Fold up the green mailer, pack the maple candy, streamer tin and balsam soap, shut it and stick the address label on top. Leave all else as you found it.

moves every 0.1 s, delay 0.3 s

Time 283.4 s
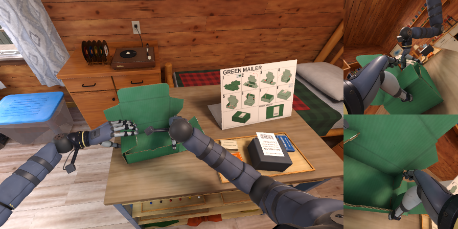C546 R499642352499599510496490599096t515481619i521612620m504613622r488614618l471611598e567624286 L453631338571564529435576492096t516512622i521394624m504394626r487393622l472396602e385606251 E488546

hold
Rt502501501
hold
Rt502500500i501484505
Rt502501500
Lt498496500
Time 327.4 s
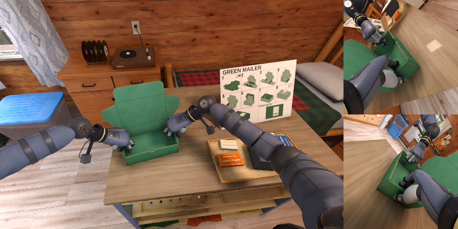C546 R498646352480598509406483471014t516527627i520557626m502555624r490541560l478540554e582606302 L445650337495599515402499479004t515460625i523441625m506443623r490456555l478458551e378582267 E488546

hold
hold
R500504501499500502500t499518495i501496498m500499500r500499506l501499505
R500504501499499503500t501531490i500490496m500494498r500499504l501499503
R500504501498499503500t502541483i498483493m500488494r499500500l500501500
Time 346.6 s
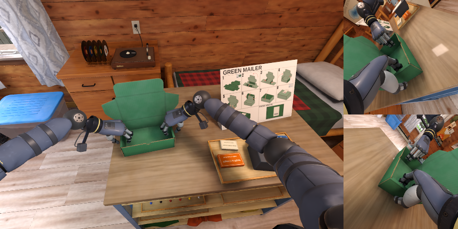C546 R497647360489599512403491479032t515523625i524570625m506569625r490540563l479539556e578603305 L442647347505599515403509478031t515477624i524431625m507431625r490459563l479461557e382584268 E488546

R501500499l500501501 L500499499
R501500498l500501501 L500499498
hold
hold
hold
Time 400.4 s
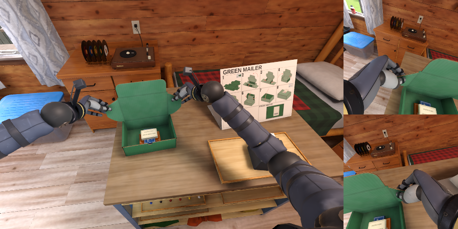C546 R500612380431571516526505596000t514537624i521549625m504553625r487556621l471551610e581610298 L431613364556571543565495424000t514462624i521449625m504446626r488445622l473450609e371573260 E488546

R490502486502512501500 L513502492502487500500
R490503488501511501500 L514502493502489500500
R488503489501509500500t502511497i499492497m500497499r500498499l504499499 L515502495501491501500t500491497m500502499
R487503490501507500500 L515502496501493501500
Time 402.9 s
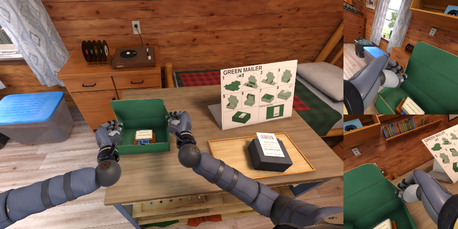C546 R495622359437541566561474575000t520541624i522556627m504552624r488555621l472552609e579627272 L444624347529542586587525458000t522456622i521436628m504448625r488449621l473450609e384600257 E488546

R500519494 L499512496t499493497m501501499
Li500511496
R499510498 Lm500502500
hold
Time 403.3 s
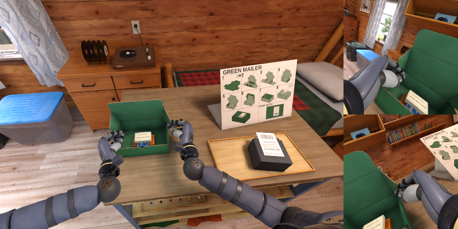C546 R497630356434534566557467575000t521541624i522556627m504552624r488555621l472552609e583628265 L445631343532536588583533456000t517454622i521445626m504450624r488449621l476449609e385607249 E488546

Rt496509497i498489497 Lt499501500i499505498m500499501r499499500
R499507498t498503499i499496499 Lt498503501i499504499
R500504499499499499500t500499500i500501500m500501500r500501500l500501500
R500500501t500497500i500501500m500503500r500503500l500503500 L499505500
R501497501500500500500t500496500i500506501m500504500r500504500l500504500
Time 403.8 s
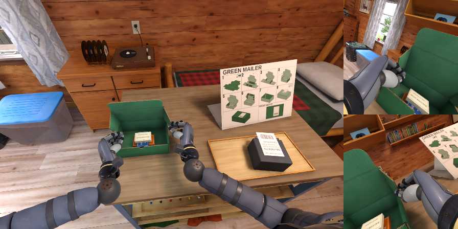C546 R497631355433534566557467575000t522542624i522557627m504551624r488555621l472552609e583628265 L445632343533536587583533455000t517455622i522446626m504451624r488448621l479447609e385607249 E488546

R502495501t499496500i500507501m500505500r500505500l500505500
R503494501t497488500i500510497m500512501r500512501l500514500
R503493499t495490501i499512497m500511502r500509501l500512500
R504493497t495492500i499508494m500508501r500505500 L499505500
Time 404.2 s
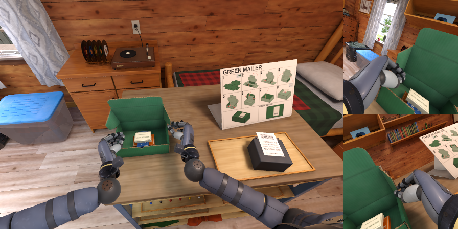C546 R497631355433535566557467575002t522539624i522559628m504554623r488558621l472555609e583628264 L445632343533536587583533455000t516458623i521447626m504450625r487448621l479447609e385607248 E488546

R504494495496502499500i499508496l500504500 Lt500499500i500504499
R504493494491503498500t498498500i500503497m500502500
R502492493487504498500i500499500 Lt500498500
R501492492484505497500i500494502e494499511
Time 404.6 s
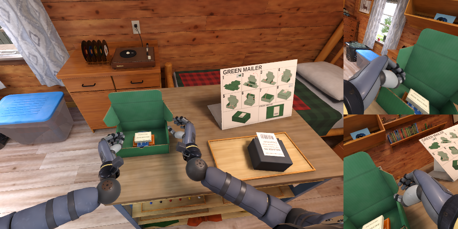C546 R499628354433535566557467575025t517528624i521572625m504566625r488568622l472568609e585627264 L445632343533536587583533455000t516458623i521447626m504450625r487448621l479447609e385607248 E488546

R500491492482505497500i500493503 L499506500
R500487493482504497500 Lt500497499i499504498m500501500
R501471496486502497500
R502458499490500498500e483495529
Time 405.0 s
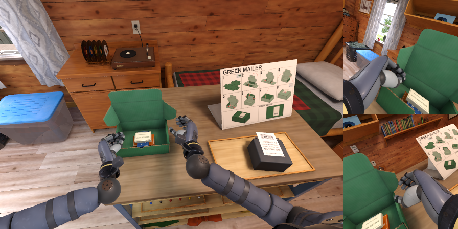C546 R500625351438548563561479576029t516526624i521572623m504567625r488568621l472570609e584627266 L445632343533536587583533455000t516458624i522448626m504449625r487447621l479447609e385607249 E488546

R501469500494500499500e489495523
hold
hold
hold
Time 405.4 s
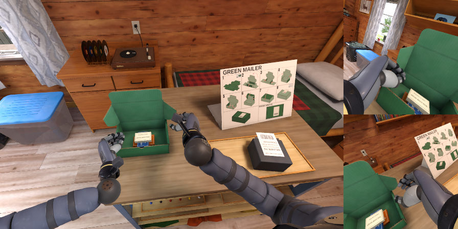C546 R501614348442562553563492577026t516526624i521567625m504567625r488568621l472570609e578626275 L445633343532536588583533456000t516458624i521447626m504450625r487447621l480447609e385607249 E488546

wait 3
R499501502
hold
Lt500498499i500504499
hold
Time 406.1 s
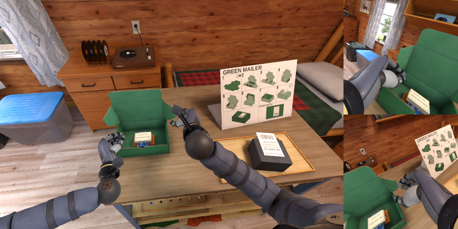C546 R501612348443563552563494577026t516526624i521567625m504567625r488568621l472570609e576626278 L444633343532536588583533455000t516458624i521447626m504450625r487447621l480448609e385607248 E488546

R501500501 L500505500r501500500l494499501
R503499504500498499500 L500500499t499503500i500499500m500496500r500497500l494497501
R505498507499496499500 L499494498t499510501i500491500m500489501r500493500l492489501
R507498509499496500500 L497489498499500499500t499514501i500487500m500486500r500489500l495486501
R507498509499496500500 L494485497498500499500t500512501m500488500l496488500
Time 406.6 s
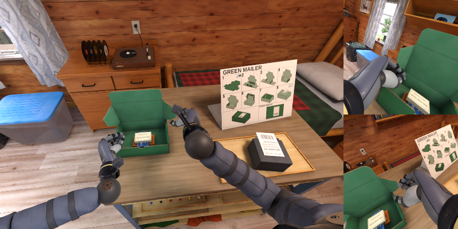C546 R501612349443563552563494577026t516526624i521567625m504567625r488568621l472570609e576626278 L445633343532536587583533455000t516458623i521448626m504450625r488446622l480447609e385607248 E488546

R507497508500495499500 L486479494491502498500i500492500m500492500r500492500l499493500
R507497508500495499500 L479474493485504498500e470465492
R507498508499496500500 L475471496483505497500l500498500e467456492
R507498509499496500500 L474471500482506497500
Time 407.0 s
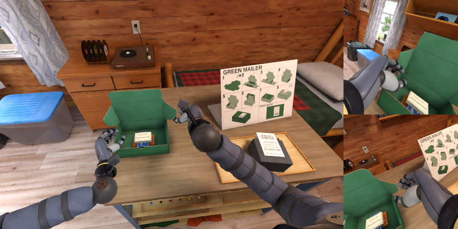C546 R504611352440564547558494581026t516526624i521567625m504567625r488568621l472570609e581623279 L443628341533539586583530454022t515472625i521435626m504435625r488435622l473433610e383606247 E488546

R507497509499496500500 L473469506481506497500
R507497508500496500500 L475470509483505498500
R504498505 L484481506489503498500
R502500502 L494493502
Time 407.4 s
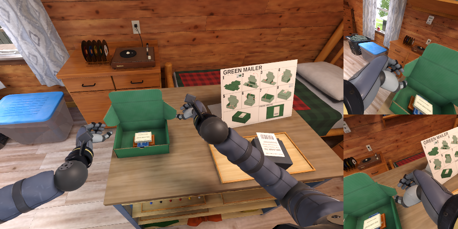C546 R507610356437565543552495585026t516526624i521567625m504567625r488568621l472570609e586620280 L433617339541557571580514442026t515473625i521433626m504432625r488432621l473430610e371589244 E488546

hold
hold
hold
hold
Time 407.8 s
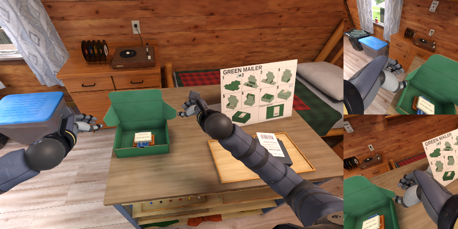C546 R508609357436565541550495587026t516526624i521567625m504567625r488568621l472570609e589618281 L427610341545565561578504438026t515474625i521432626m504432625r488432621l473430610e366578242 E488546

R500500499 L500501500
R500500498 L500502501
hold
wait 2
R493506506t499505500i500495500m500496500r500496500l500495500 L503505510500501500500t500493500i500507500m500505500r500505500l500505500
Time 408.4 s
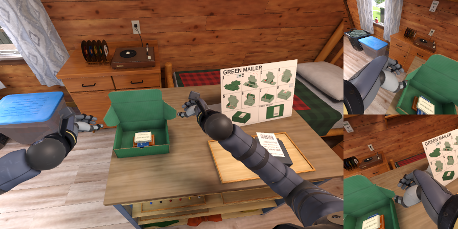C546 R508609357436565541550495586026t516526624i521567625m504567625r488568621l472570609e589618281 L427610341545565561578504438026t515474625i521432626m504432625r488432621l473430610e366578242 E488546

R485512512499500499500 L506510519
R481512514t500505500i500495500m500496500r500496500l501495500 L507511524t500494500i500507500m500505500r500505500l500505500
R481509513500500500500t500504500i500495500m500496500r500496500l501495500 L507508523t500494500i500507500m500505500r500505500l500506500
R482505511t500504500i500495500m500496500r500496500l500495500e484502510 L508504520t500495500i500507500m500505500r500505500l500506500e509503519
R484502509t500504500i500495500m500495500r500496500l500495500e485500510 L508501517t500494500i500508500m500505500r500505500l500506500
